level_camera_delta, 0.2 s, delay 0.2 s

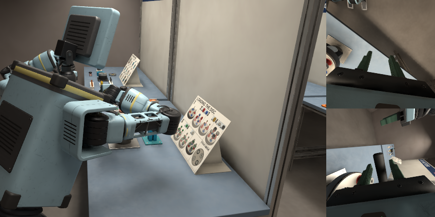R -299 445 1452, -43 32 84, -13 -95 30, 48. L -510 464 1589, 1 100 0, -66 1 75, 48. Base. Camera 719, 2 32 95, 100 -6 0

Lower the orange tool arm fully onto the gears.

R522483459 L500500500 B500500500
